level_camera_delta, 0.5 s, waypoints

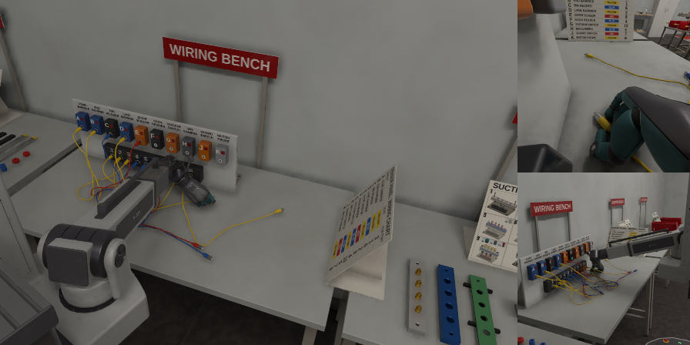R -147 1046 1258, 29 83 47, 73 12 -68, 10, tips 17 27 104, 18 68 105, 6 36 86, -8 31 78, -18 32 70. Base. Camera 1047, 4 58 81, 100 -6 0

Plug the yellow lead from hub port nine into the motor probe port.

R499505500500500500492t500505500i500495499m500500500r500499499l501500501 B500499500
